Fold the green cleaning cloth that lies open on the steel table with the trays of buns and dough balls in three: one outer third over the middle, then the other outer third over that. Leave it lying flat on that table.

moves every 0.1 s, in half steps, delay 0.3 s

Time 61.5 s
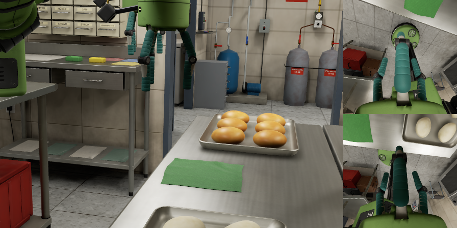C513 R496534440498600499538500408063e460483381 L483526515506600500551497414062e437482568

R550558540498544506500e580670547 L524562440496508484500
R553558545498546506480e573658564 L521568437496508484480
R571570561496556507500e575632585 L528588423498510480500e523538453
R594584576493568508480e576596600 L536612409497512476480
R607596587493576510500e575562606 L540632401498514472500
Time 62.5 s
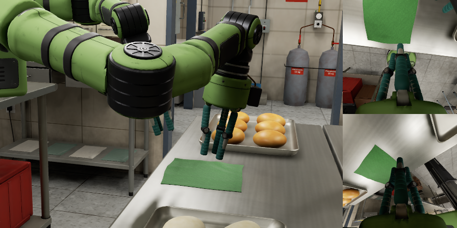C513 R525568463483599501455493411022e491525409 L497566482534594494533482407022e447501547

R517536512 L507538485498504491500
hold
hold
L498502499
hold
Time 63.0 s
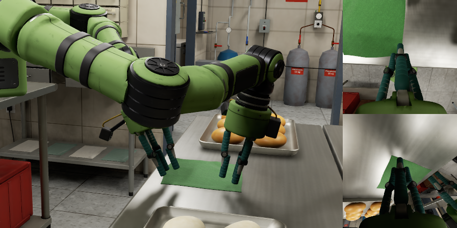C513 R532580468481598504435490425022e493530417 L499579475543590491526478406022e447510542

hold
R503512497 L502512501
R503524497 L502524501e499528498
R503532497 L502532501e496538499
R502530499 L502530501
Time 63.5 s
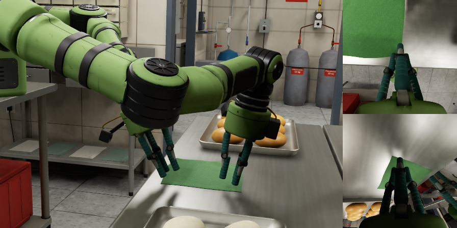C513 R532580468482598504435491425022e493530417 L499580475543590491526478406022e447510542

R502520499 L501520502
hold
hold
hold
R502510501499500502493 L502508501499500502493
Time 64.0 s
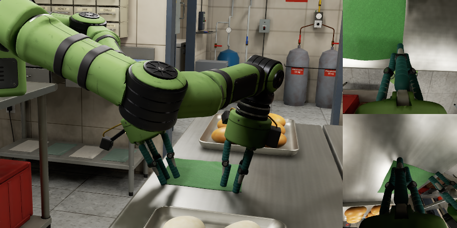C513 R533584468482598504435491425022e493531417 L499584475544590491526478406022e447515542

R503510503499500502487 L501510502499500502490
R503510503 L501510504499500502490
R503508503499500502495 L500508506499500502494
R505508504 L502508509499500502495
R505508506 L502508509
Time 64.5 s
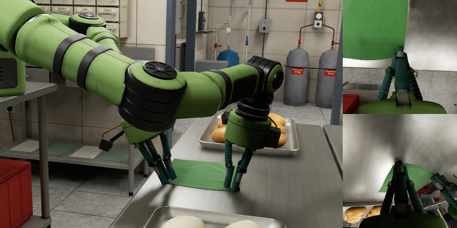C513 R533585468482598504435491425007e493531418 L499584476543590491526478406010e447515542

hold
hold
hold
hold
hold
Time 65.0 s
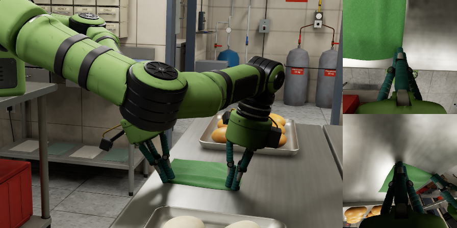C513 R533585469481598504435491425004e493531419 L499584477543590491526478406004e447515543

hold
R504492501 L501492504
R505478506 L502478509
R507466512 L504466514
R506460521 L504462520
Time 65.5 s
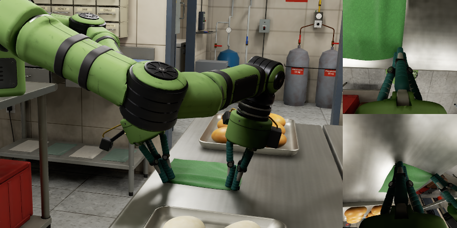C513 R533585469481598504435491425004e493531419 L499584477543590491526478406004e447515544

R505464531 L503466530
R507472540 L506472542
R511482547 L510480549
R513490554 L513488554
R513498554 L512498556
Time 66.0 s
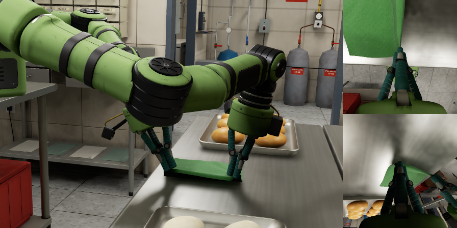C513 R534578473481598504435491425004e495530422 L500578481543590491526478406004e447512548

R512504552 L511506553
R509514547 L509514547e493498531
R509520538 L507522540
R507518525 L505518526
hold
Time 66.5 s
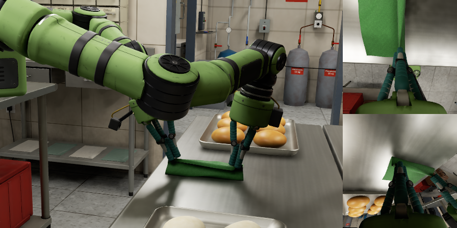C513 R536578484481598504435490425004e498530432 L502577492543590491526478406004e445511557

hold
hold
R500500500
hold
R501504502 L501504502
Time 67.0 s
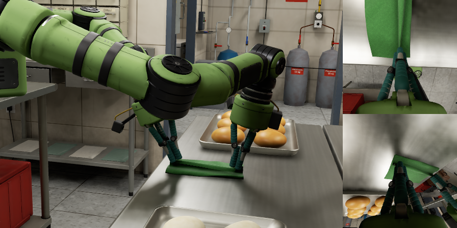C513 R537580487481598504435491425004e498530436 L503580495543590491526478406004e444511559

R501510502 L502508507
R501512502500500500519 L502512509500500500518
hold
R500504500
hold
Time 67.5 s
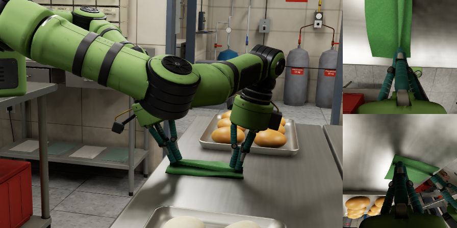C513 R537581487481598504435491425005e498531436 L503581496543590491526478406007e444512559

R499494504 L501494502501500502500
R501482511 L502482509502500507500
R505472533 L507474525504500516500
R509472559 L514474550505500525500
R511484581 L519486568506498529500
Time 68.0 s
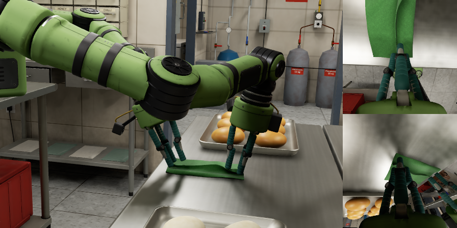C513 R537581488481598504435491425023e499531436 L503581496542591491526479406022e444512559

R513502588 L521504575505500531500
R510516576 L518516566505500526500
R509522555 L511522547504500522500
R505518533 L505518526
L503510511502500507500
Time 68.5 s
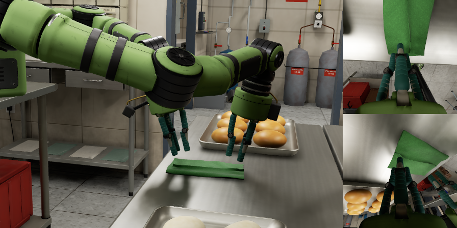C513 R539579501481598504435490425023e500528450 L507579508525597495530487405023e444510560

hold
R501502502
hold
hold
R499510504 L500512500
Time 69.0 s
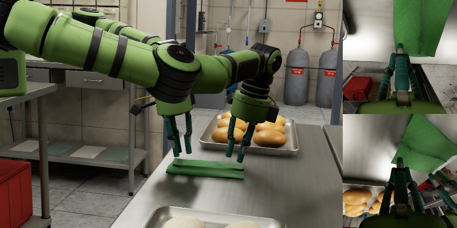C513 R540581505481598504435490425023e500528455 L507581512519598496530490405023e444512559

R498520506 L499522498
R496528505 L498528499
R499526502498500499492 L500526500500500500493
R500518500 L500516500
R501510496500500500491 L497510495500500500491
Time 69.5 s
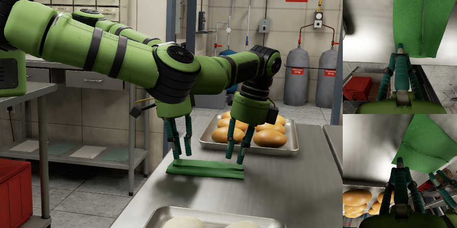C513 R540583506481598504435490425023e499528456 L507583511519598496530490405023e444513558

hold
R502508494500500500495 L498508493500500500495
R502508492
R502508492 L498506493
hold
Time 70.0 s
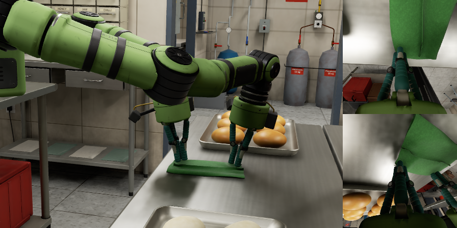C513 R540585506482598504435491425003e499529456 L507585511519598496530490405002e444515558

hold
hold
hold
hold
R502492494 L499492498
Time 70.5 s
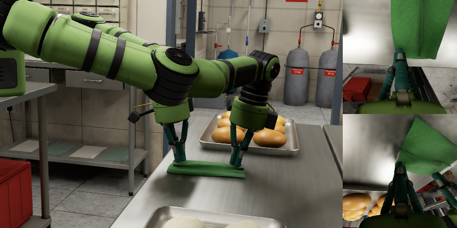C513 R540585505482598504435491425002e499529456 L506585510519598496530490405002e444515558

R501476490 L500476494
R501464484 L498464487500500500500e502472501
R499460481 L497460482499500498500
R496470484 L495470482
hold
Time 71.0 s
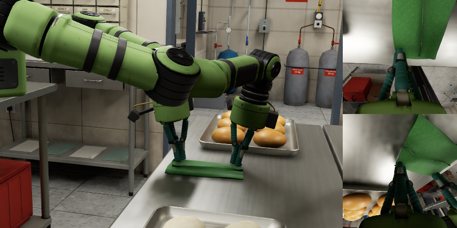C513 R540583504482598503435490425002e500528454 L507583510519598496530490405002e444513558

R499494498
L502498501
hold
hold
L498500499
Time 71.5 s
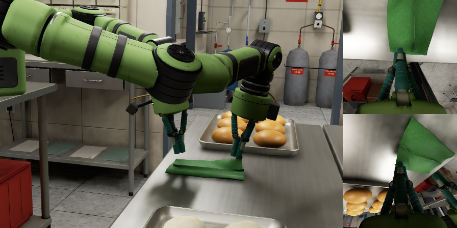C513 R540579502482598503435490425002e500527451 L506579507520598495530489405002e445510558

hold
hold
hold
hold
hold
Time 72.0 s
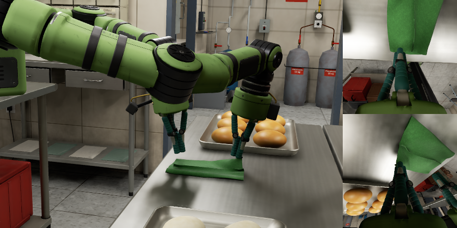C513 R540579502482598503435490425002e500527451 L506579507520598495530489405002e445510558

hold
hold
hold
hold
hold
